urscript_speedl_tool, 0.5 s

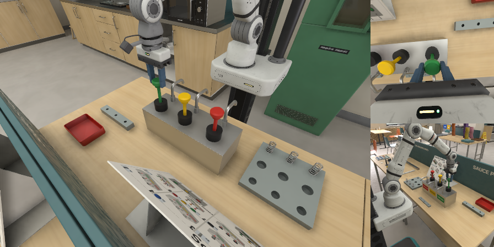R -105 308 533, 0 100 0, -78 0 63, 40. Base. Camera 556, -1 70 72, 100 2 0

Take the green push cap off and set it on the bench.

speedl(in_tool([-0.001, 0.000, -0.010, 0.00, 0.00, 0.00]), a=5)
rq_move(183)
set_base([0.000, 0.000, 0.000])
